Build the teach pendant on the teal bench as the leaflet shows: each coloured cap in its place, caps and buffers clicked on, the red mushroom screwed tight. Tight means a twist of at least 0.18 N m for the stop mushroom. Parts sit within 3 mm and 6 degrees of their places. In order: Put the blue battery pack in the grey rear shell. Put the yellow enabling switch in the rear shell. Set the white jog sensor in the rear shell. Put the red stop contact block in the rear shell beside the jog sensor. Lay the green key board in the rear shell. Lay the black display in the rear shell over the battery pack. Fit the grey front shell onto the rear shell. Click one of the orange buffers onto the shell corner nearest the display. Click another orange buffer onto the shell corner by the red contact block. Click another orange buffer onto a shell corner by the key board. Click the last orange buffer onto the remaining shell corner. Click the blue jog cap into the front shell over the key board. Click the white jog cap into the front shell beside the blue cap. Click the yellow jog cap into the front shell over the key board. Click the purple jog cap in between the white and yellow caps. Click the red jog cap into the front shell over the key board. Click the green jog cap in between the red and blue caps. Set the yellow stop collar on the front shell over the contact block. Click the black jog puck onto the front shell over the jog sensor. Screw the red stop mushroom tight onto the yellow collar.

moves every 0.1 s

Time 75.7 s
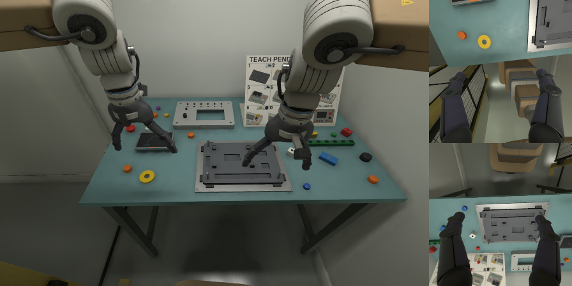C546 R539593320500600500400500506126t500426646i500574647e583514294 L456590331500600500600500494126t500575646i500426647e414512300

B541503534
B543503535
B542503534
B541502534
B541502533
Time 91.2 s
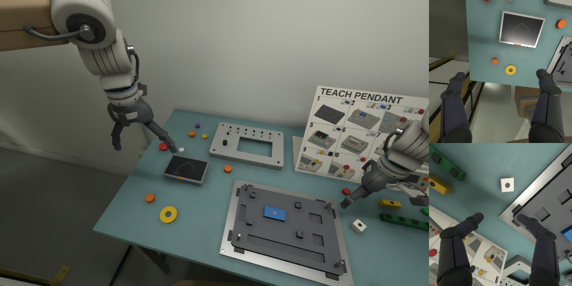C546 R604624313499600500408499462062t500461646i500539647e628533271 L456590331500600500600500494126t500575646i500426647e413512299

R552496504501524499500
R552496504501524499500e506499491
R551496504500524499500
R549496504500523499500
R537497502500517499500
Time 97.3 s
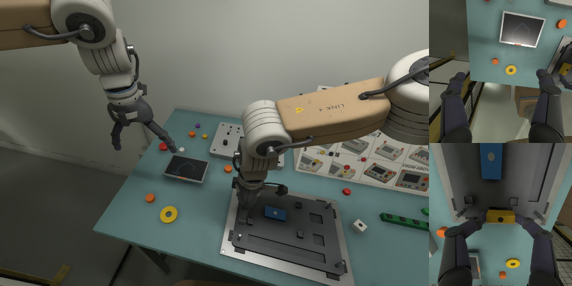C546 R522629308500600500476500403045t500469646i500531646e567533298 L456590331500600500600500494126t500575646i500426647e414512299

R502502499t500511497i500484496
R502506499t500516496i500477494
R502509499
R502510499t500516496i500477494
R501506498
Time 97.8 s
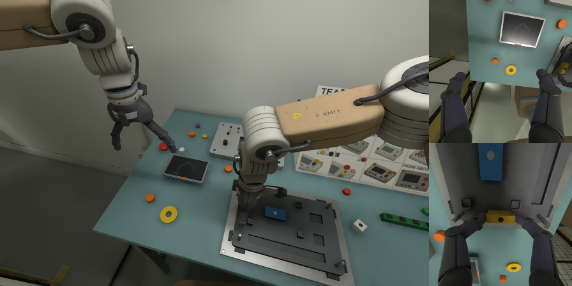C546 R522633309500600500476500403044t500470646i500531646e567535299 L456590331500600500600500494126t500575646i500426647e414512299

R501502498
hold
hold
Rt500508498i500488498
R501498499t500501500i500499500
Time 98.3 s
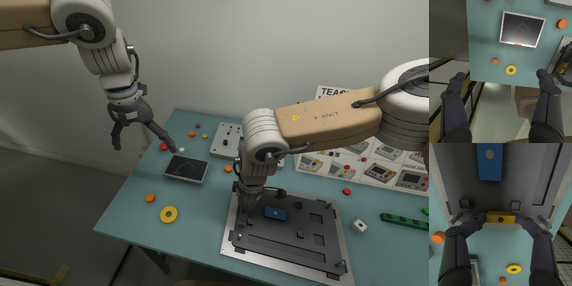C546 R522633308500600500476500403044t500470646i500531646e567536299 L456590331500600500600500494126t500575646i500426647e414512299

Rt500498500i500502500
R501497499t500496500i500504500
R501488498t500492500i500507500
R504478498t500493500
R517474497500504500500i500504500
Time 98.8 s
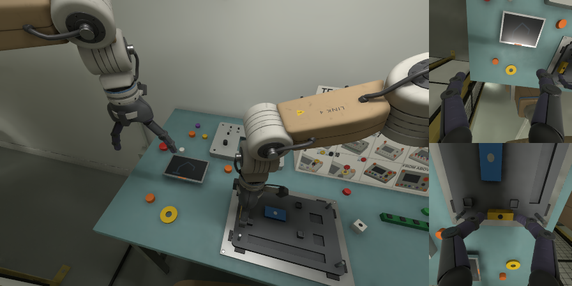C546 R523629308500600500476500403059t500462646i500538647e569533298 L456590331500600500600500494126t500575646i500426647e414512299

R531476495500509500500e531482497
R544485494500511500500e542487495
R552493493499513500500e549493492
R555498492499514500500
R555499493500514500500
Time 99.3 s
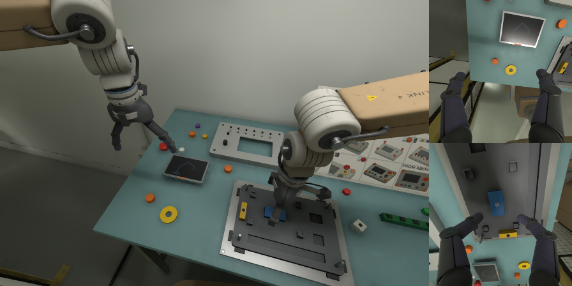C546 R545622306500600500457500410062t500460646i500539647e591527295 L456590331500600500600500494126t500575646i500426647e414512299

R555499493500515500500
R555499492499515500500
R554499492499514499500
R555499492500514499500
R554499493500514499500e539499468
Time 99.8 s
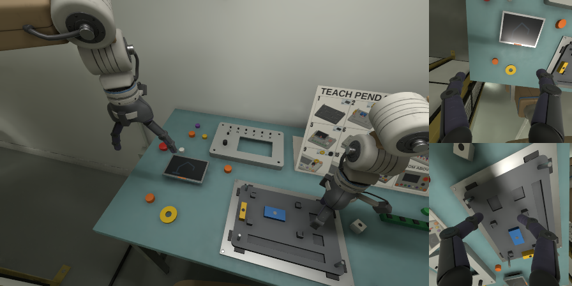C546 R574623303500600500434500425062t500460646i500539647e617528282 L456590331500600500600500494126t500575646i500426647e413512299

R554498492500514500500
R553498493500514500500
R551499493500514499500
R539499494500511499500
R526498496500507499500
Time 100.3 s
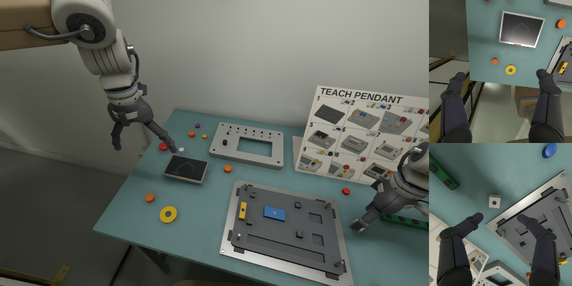C546 R600623300499600500418499442062t500460646i500539647e633530264 L456590331500600500600500494126t500575646i500426647e413512300

R513498497500504499500
hold
R499499499
hold
hold
R499498499
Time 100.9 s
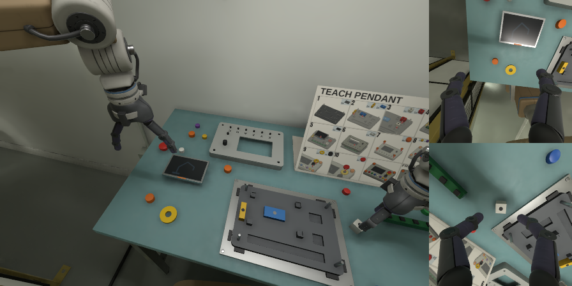C546 R604623299500600500416500445062t500460646i500539647e634531261 L456590331500600500600500494126t500575646i500426647e413512300

hold
R498497500
hold
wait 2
R499501499t500512500i500488500
R498503499t500504500i500494500
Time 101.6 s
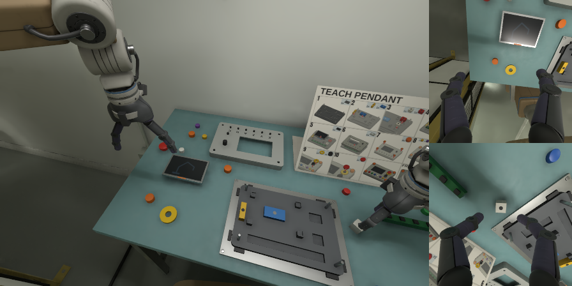C546 R604623300500600500416500445057t500463646i500537647e634531262 L456590331500600500600500494126t500575646i500426647e413512300

R498504499t500503500
R499505499t500505500i500495500
R499507499t500505500
R499509499t500505500
R498509499t500505499i500493498
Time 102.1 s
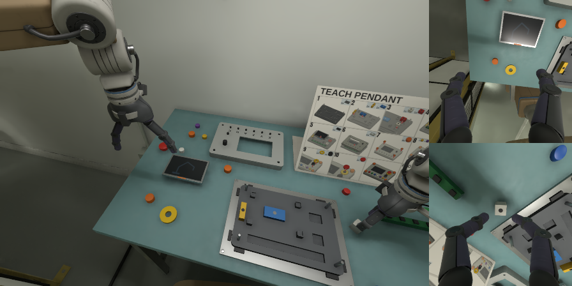C546 R604627300500600500416500445040t500471646i500528647e634533263 L456590331500600500600500494126t500575646i500426647e413512300

R499507499t500510498i500485496
R499506499t500500501i500501500
R499504499t500497501i500505502
R498503499
R499502499
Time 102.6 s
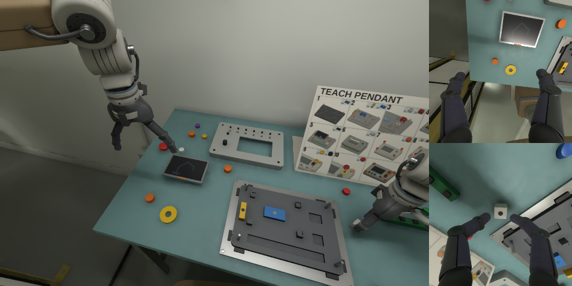C546 R603631300500600500416500445036t500473646i500526647e633535264 L456590331500600500600500494126t500575646i500426647e413512300

R499505499i500501500
R499509499
R499510499
R499509499
R499505499
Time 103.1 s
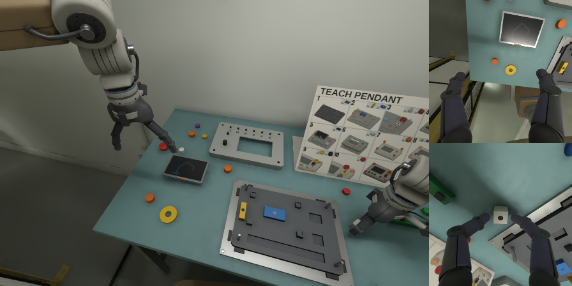C546 R603636300500600500416500445037t500473646i500527647e633537265 L456590331500600500600500494126t500575646i500426647e413512300

hold
hold
hold
Rt500505500i500495500
hold
R499498498t500505500i500495500
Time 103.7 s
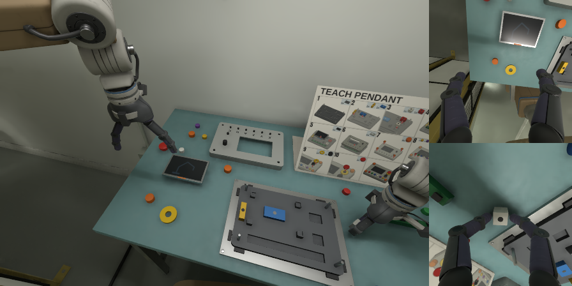C546 R603636300500600500416500445031t500476646i500524647e633537265 L456590331500600500600500494126t500575646i500426647e413512300

Rt500505500i500495500
Rt500505500i500495500
Rt500505500i500495500
Rt500502499i500497499
Rt500505498i500492497
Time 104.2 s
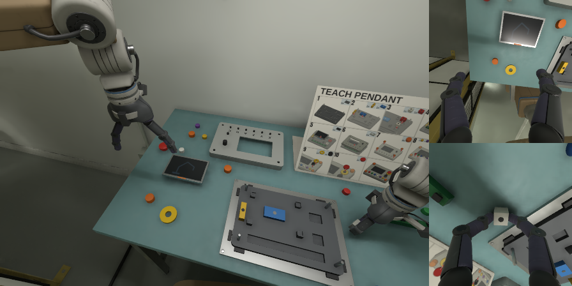C546 R603636299500600500416500445023t500481646i500520647e633537265 L456590331500600500600500494126t500575646i500426647e413512300

Rt500506497i500489496
hold
R498493499t500507498
R496484498
R485479495500492500500
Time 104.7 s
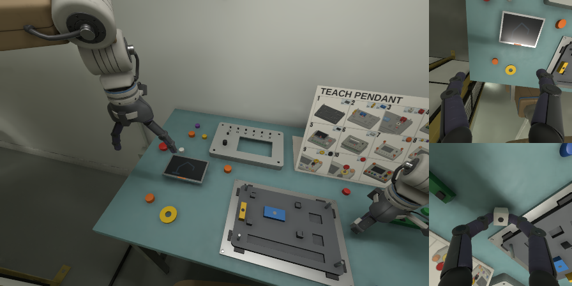C546 R602632299500600501417500444021t500481646i500519647e633536264 L456590331500600500600500494126t500575646i500426647e413512300

R469481490500480500500
R456485487499471499500
R451488486499467500500
R450492485499467500500
R452495486500469500500
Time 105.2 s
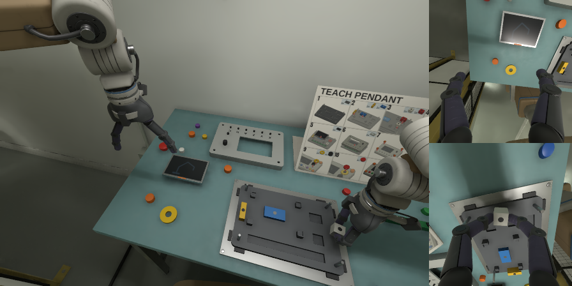C546 R580627293501600500457500410021t500481646i500519647e625532275 L456590331500600500600500494126t500575646i500426647e414512300

R462499488500475500500
R477505492500485501500
R490506496500494501500
R497503498
hold
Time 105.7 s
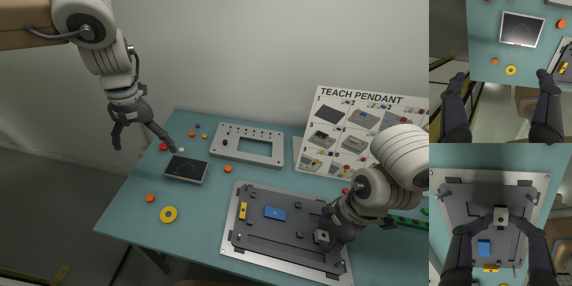C546 R571629290500600500475500403021t500481646i500519647e617534283 L456590331500600500600500494126t500575646i500426647e414512299

hold
R500498499500500500500
R500500499500499500500t500511496i500484494
R501503500t500515494i500477491
R501507500500499500500t500515494
R501510499t500515494
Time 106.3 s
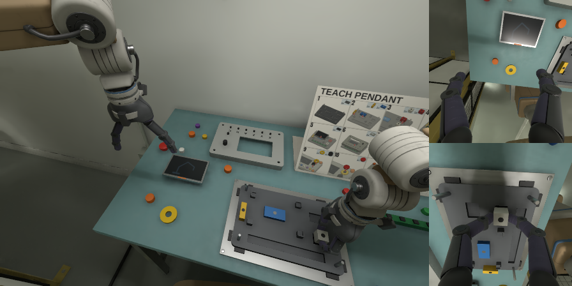C546 R571630290500600500476500403020t500482646i500519646e617535283 L456590331500600500600500494126t500575646i500426647e414512300

R500509498
R499504499
hold
R500499499
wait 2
Rt500508497i500488496
R499498499t500499500i500499500
Rt500498500i500502500
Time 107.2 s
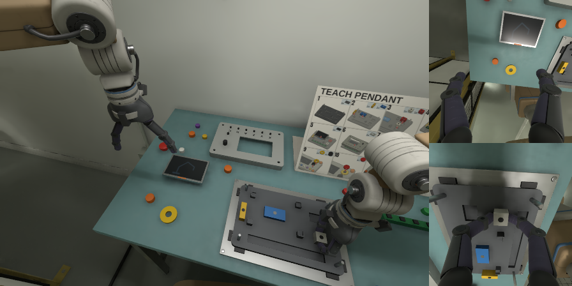C546 R571633290500600500477500403022t500481646i500519647e617537283 L456590331500600500600500494126t500575646i500426647e414512300

R499497499t500496500i500504500
R500490499t500490500i500510500
R500481499t500489500i500511500
R499472499i500508500
R499467499t500497500i500503500e502475495
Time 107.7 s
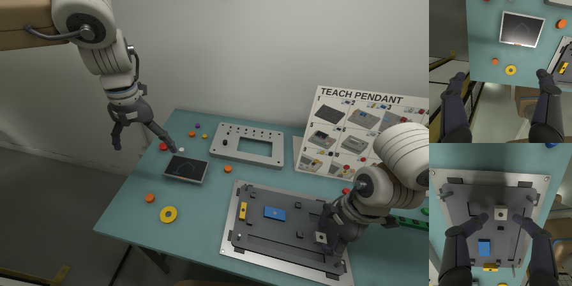C546 R571626290500600500477500403045t500469646i500530647e618532282 L456590331500600500600500494126t500575646i500426647e414512299

R499470500
R500478500
R500488499
hold
hold
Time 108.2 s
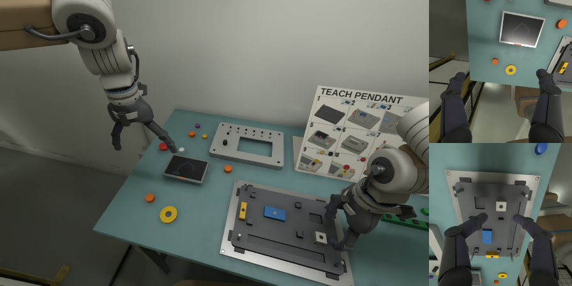C546 R571617291500600500477500403046t500468646i500531647e618525280 L456590331500600500600500494126t500575646i500426647e414512300

R499499499
B500499500
B499491500
B497478499
B494465498
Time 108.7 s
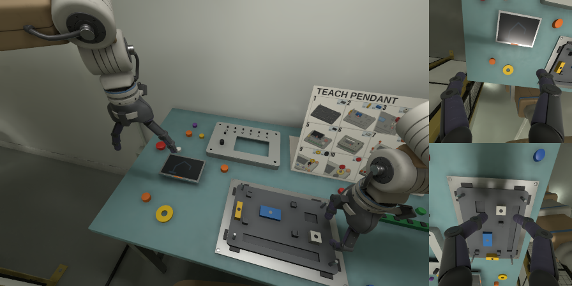C546 R572617290500600500477500403046t500468646i500531647e618525280 L456590331501600500600499494126t500575646i500426647e414512299

B493459498
B493459498
B495468499
B497481499
hold
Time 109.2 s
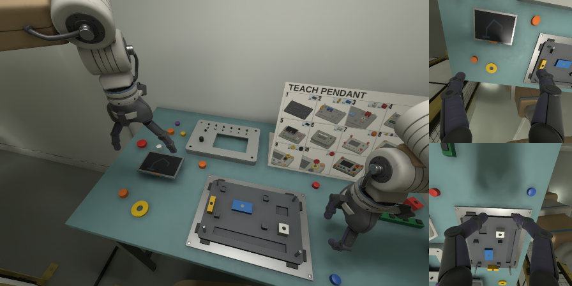C546 R570617291499600500477500403046t500468646i500531647e616525281 L454590331500600500600500494126t500575646i500426647e411512300

hold
hold
hold
hold
hold
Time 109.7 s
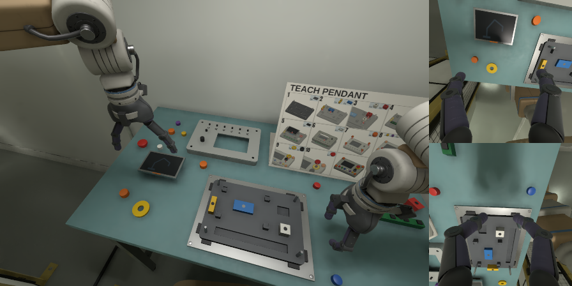C546 R571617290500600500477500403046t500468646i500531647e618525280 L456590331500600500600500494126t500575646i500426647e413512300

hold
R505499501500506500500
R514499503500513500500
R524500506500521500500
R530501508500527500500e518497481
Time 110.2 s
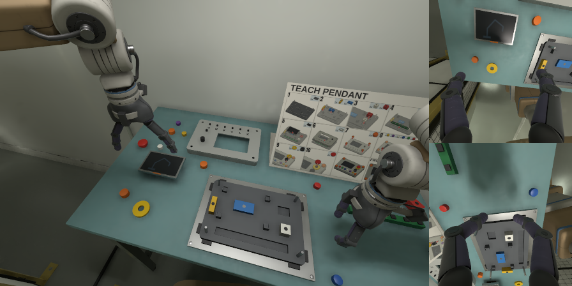C546 R579617293500600500455500411046t500468646i500531647e623526276 L456590331500600500600500494126t500575646i500426647e414512299

R533501509500531500500e517497480
R533501509500531499500e514501483
R533501509500531499500
R533500509501531499500
R533500509501531500500
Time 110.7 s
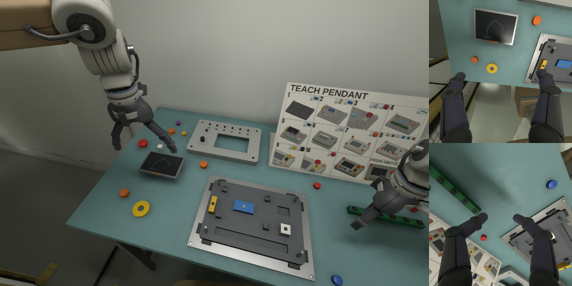C546 R597619298500600500414500450046t500468646i500531647e631527265 L456590331500600500600500494126t500575646i500426647e413512300

R533501509500531500500
R533501509500531499500
R533501510500531499500
R533501510501531499500
R533501509501531499500
